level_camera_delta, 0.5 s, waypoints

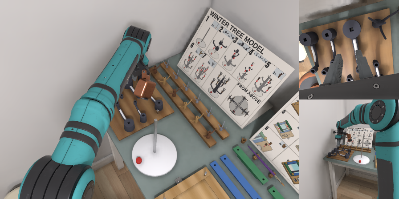R -78 827 694, -16 98 7, 85 10 52, 27. Base. Camera 925, 0 81 58, 100 0 0

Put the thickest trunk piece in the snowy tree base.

R505581511500500500500 B500500500
